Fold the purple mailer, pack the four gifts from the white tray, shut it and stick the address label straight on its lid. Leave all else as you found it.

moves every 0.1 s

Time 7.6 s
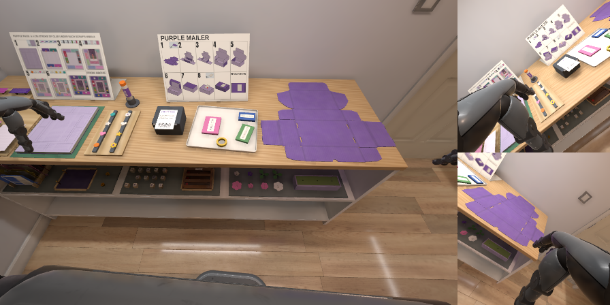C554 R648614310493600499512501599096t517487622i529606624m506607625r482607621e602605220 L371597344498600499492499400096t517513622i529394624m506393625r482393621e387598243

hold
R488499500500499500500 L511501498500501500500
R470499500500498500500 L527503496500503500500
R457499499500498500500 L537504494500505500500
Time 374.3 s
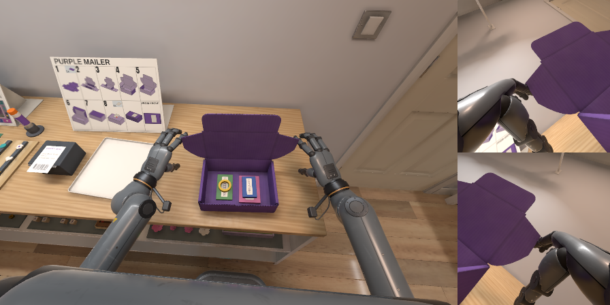C554 R558630341469558575488419558096t517487622i529605624m506607624r482607621e578615204 L456627348529558576478581446096t517513622i529395624m506393625r482393621e413613213

R490500490 L508500488i500498499
R490500489 L508500489
R490500489i500502499 L508500489
R490500489 L509501489
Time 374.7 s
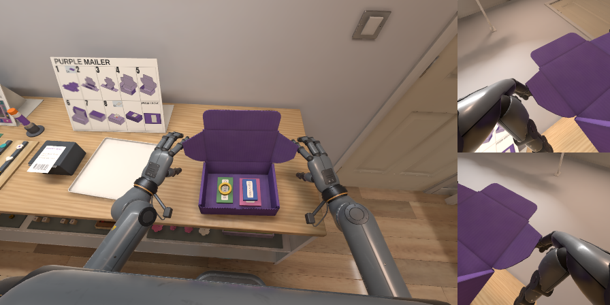C554 R555630336469558575488419557096t517487622i529605624m506607625r482607621e577613200 L459626343530558576479582446096t517513622i529396624m506393625r482393621e413611210

R492500490 L507502489i500496498
R493501491i500503499 L506502490i501495498
R496502494 L504502494
Ri500504498 L503501498
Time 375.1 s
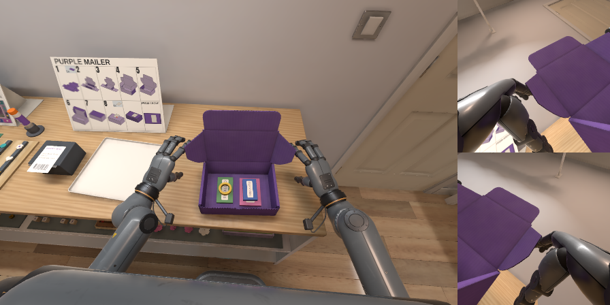C554 R553630333469558575487419557096t517487622i529605624m506607625r482607621e577612196 L460626339530558576478582446096t517513622i529395624m506393625r482393621e414610206

Li500496498
hold
hold
Ri500504498
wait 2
Ri501505498
Li500495498
hold
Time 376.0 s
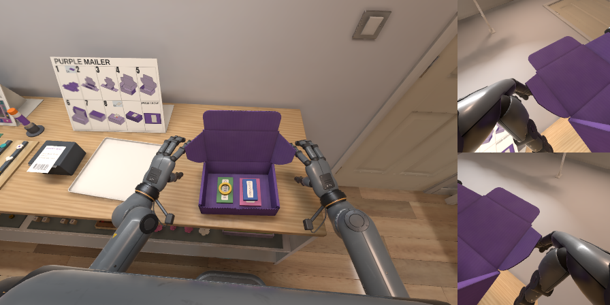C554 R553630333469558575487419557096t517487622i529606623m506607625r482607621e577612196 L461626339530558576478582446096t517513622i529394623m506393625r482393621e414610206

hold
hold
hold
Li500498499
Ri500502499
Li500499499
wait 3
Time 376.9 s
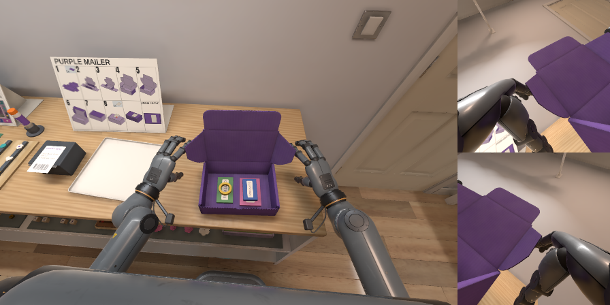C554 R553630333469558575487419557096t517487622i529606624m506607624r482607621e577612196 L461626339530558576478581446096t517513622i529394624m506393625r482393621e414610206

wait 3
Li500496498
hold
hold
Li501495498
hold
R499500499 L502501498
R497500497500499500500i500504498e499499498 L504500495500499501500
R496501496 L506500492
R495500496500498500500i501505497 L507500490500498500500i500498499
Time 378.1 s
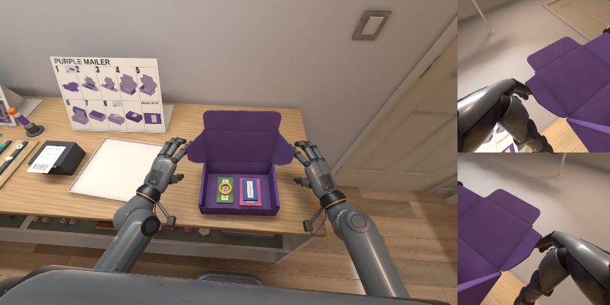C554 R552630332468558575487419557096t517487622i529606624m506607624r482607621e577611195 L462626337529558576478581446096t517513622i529393623m506393625r482393621e416610203

R494500495 L508500491
R492500495e492501495 L508499494i500498499
R491500495i501506497e486502495 L509499495
R490500496e485502495 L509500495
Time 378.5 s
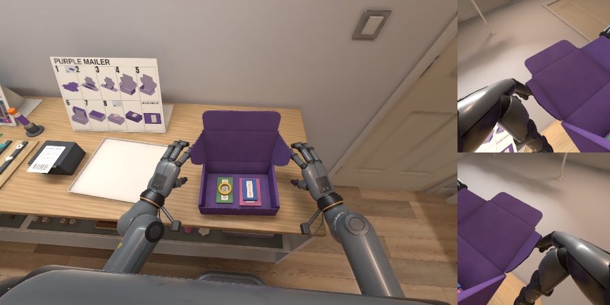C554 R549630330467558574486419557096t517487622i529606623m506607624r482607621e573611194 L464626334528558576479581446096t517513622i529394624m506393625r482393621e420609200

R490500496500499499500 L509500495500501501500
R490500496500497499500i501505497e497500498 L510500495500503501500
R491500497500495500500i501505497 L510501497500505500500
R491500500500494500500 L509500500500506500500i500496498
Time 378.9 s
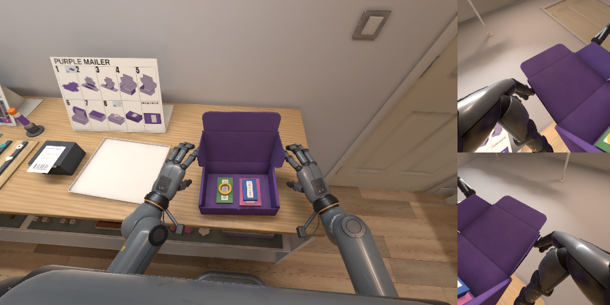C554 R545630329465558573484419557096t517487622i529607623m506607625r482607621e572612193 L468626332530558576478581446096t517513622i529395624m506393625r482393621e419609200

R493500501500494499500i501506497 L507500501500506501500i501495497
R496500501
Li501494497
Ri501506497 Li501494497
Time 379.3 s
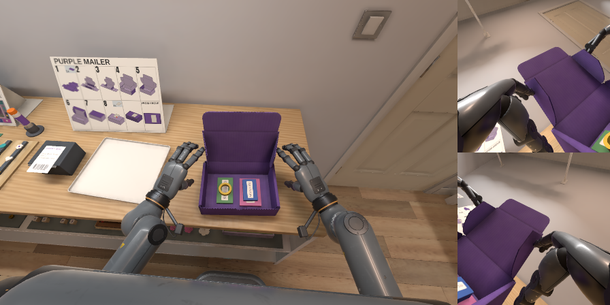C554 R543630329461558571481419556096t517487622i529607623m506607625r482607621e573612194 L471626332534558574475581448096t517513622i529395624m506393625r482393621e416609202

Li501493497
Li501493496
Ri501506497 Li501493496
hold
L501500500
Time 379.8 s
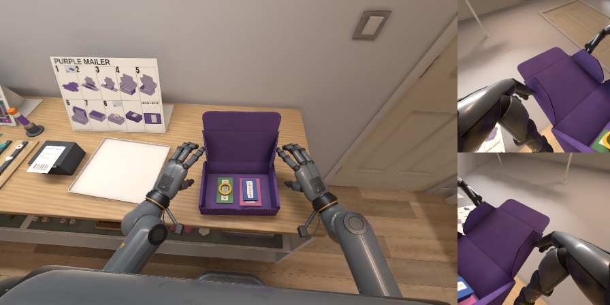C554 R543630329461558571481419556096t517487622i529608623m506607624r482607621e573612194 L471626332534558574475581448096t517513622i529393623m506393625r482393621e416609202

Li501493496
hold
hold
hold
hold
hold
hold
Ri501504497
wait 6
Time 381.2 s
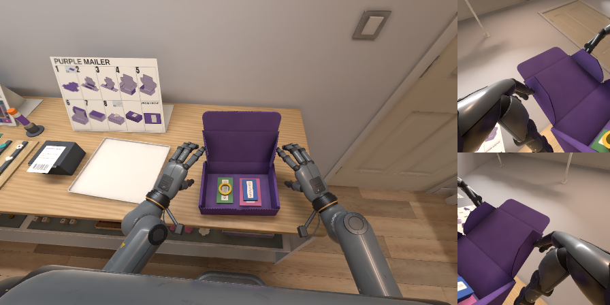C554 R543630329461558571481419556096t517487622i529608623m506607624r482607621e573612194 L471626332534558574474581448096t517513622i529392623m506393625r482393621e416609203

Ri500504498
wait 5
Li501495497
R499501499 L500500499
R500503496500499500500 L500503496
R500506493499498500500 L500505492499501500500
R501507492499498499500 L500507491
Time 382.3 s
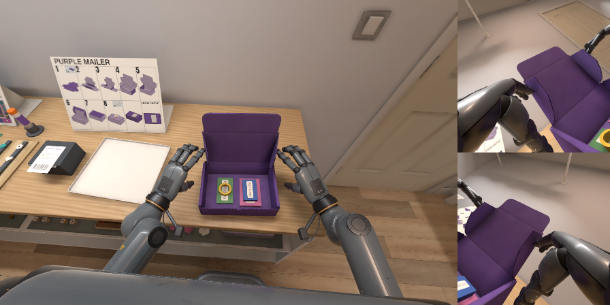C554 R543631327460559571481419556096t517487622i529609622m506607624r482607621e573611193 L471627331535559573474581447096t517513622i529391622m506393625r482393621e414608202

R501507492499498499500 L499507491499501501500
R500508492499498499500 L499508491498502502500i500497498
R500509492498498499500i500503498 L499508492
R500508491498498498500 L499508492499502501500i500498498
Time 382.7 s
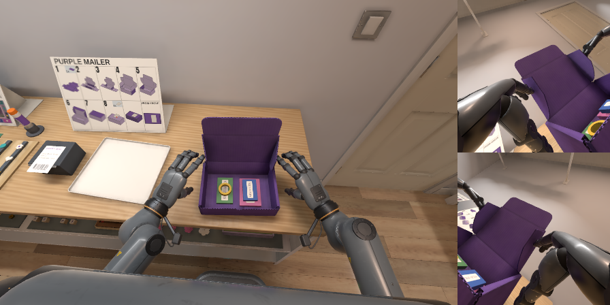C554 R543634324459560569479420557096t517487622i529609622m506607624r482607621e571610191 L470630327535560572473580446096t517513622i529391622m506393625r482393621e410605201

R500508491i500503498 L499508491498502501500
R500508491499498499500i500503498 L499508491498502501500
R501507492 L500507492499502501500i500497498
R501505496499499499500 L500504496
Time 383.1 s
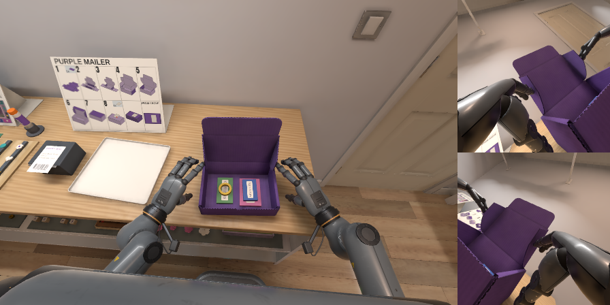C554 R544637320458562567476422557096t517487622i529608623m506607624r482607621e570609188 L470634323536562569470578445096t517513622i529392623m506393625r482393621e406602201

R500502499 L500501499
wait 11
Ri500504497
hold
hold
hold
hold
hold
hold
hold
hold
Ri501505497
hold
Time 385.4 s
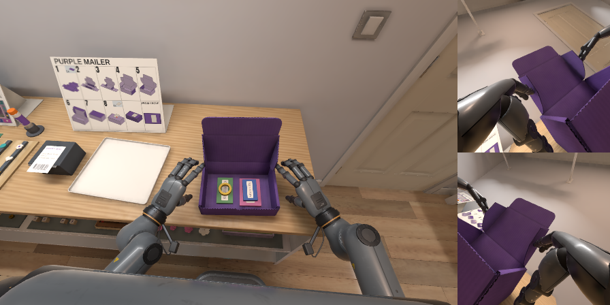C554 R544638320459562566476422558096t517487622i529608623m506607624r482607621e571609188 L470634323536562569470578445096t517513622i529392623m506393625r482393621e405602201

hold
hold
hold
hold
Ri500504497
hold
Li500496498
hold
hold
hold
hold
hold
hold
Ri500504498
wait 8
R504499500 L495499500
R509498500 L490498500
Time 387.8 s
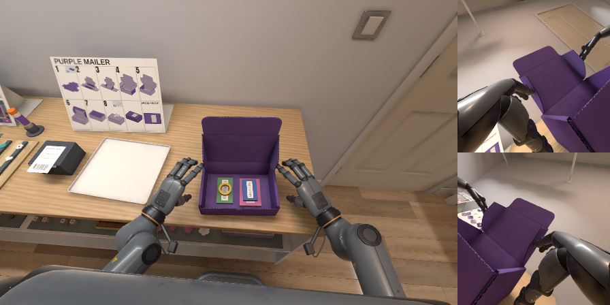C554 R545637320458562566476422558096t517487622i529608623m506607624r482607621e571609188 L469634323536562569470578445096t517513622i529392623m506393625r482393621e405601201

R512498500500499500500 L488498500e488492503
R513498501 L488498500500499500500
R514496501500497500500 L489496500500498500500
R516494501500495500500 L489495499500496500500
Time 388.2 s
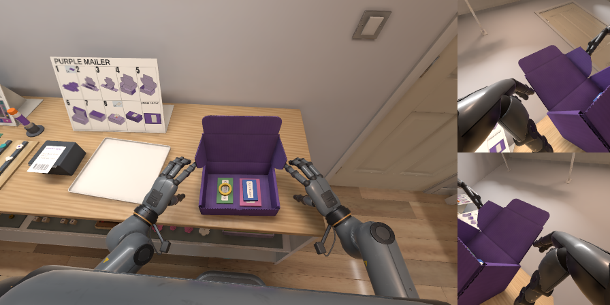C554 R550636320457562565475422557096t517487622i529608623m506607624r482607621e573609189 L464633323536562570471578445096t517513622i529392623m506393625r482393621e402599201

R516493501500494500500 L489494498500495500500i500497498
R516493502500494500500i500499500 L489493498500495501500i500501500
R515494502500494500500 L489493499500495501500
R514494502500494500500i500499500 L489494498500496500500
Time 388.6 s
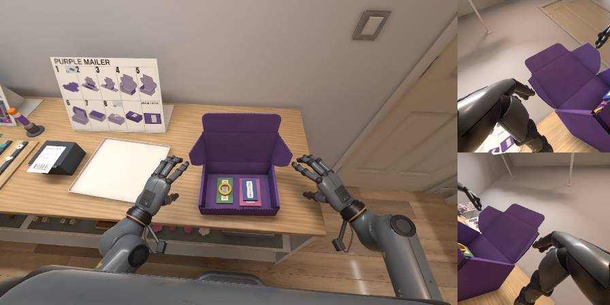C554 R556634321451562561469422555096t517487622i529604624m506607624r482607621e578609192 L459630322530563572474578443096t517513622i529396624m506393625r482393621e406598195

R509497501500496500500 L493496499i500498499
L497499500500499500500
hold
L500500500
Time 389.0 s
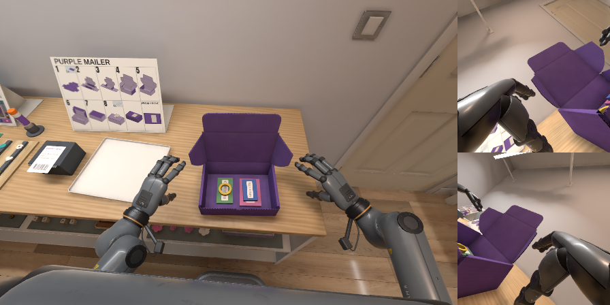C554 R558633321449562559467422554096t517487622i529602625m506607625r482607621e580609194 L457629322528563573476578442096t517513622i529398625m506393625r482393621e407597194

hold
hold
hold
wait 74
R503491509499495499500t500504501i500498500m500495500r500496500 L501495497501500499500
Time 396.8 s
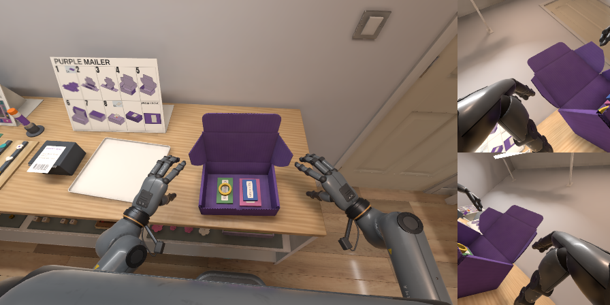C554 R558633321449562559468422554096t517487622i529602625m506607624r482607621e580609194 L457629322528563573476578442096t517513622i529397624m506393625r482393621e407597194

R505482518498490498500t500505501i500497500r500495500e532498526 L502490494502500499500e492492497
R506478522498488498500t499505501i500497499m500495500r500496500 L503489492503500499500
R506479522498488498500t499508501m500495500r500496500 L503489492503500499500
R505478521498488498500t500508500m500495500r500496500 L503489492503500499500
